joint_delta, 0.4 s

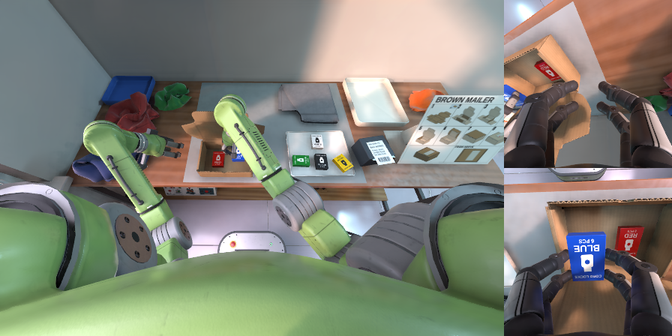R joints -35 -8 77 41 42 -130 -9, 480 59 110, 14 -1 -99, 1 100 -1, 46, tips 18 -32 147, 18 30 146, -18 31 146, -18 -31 147. L joints 32 -26 61 91 80 -137 -82, 465 307 149, 45 -25 -86, 42 90 -4, 29, tips 18 23 147, 18 -23 147, -18 -23 147, -18 22 147. Torso joints 699. Base. Head 0 64. Camera 95 2 725, 44 0 -90, 0 -100 0

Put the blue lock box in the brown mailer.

R489524401506432614448485t500512497i500483495m500483496r500517496 L500500500500501500500501t500500500i500501500m500501500r500500500 B500500500
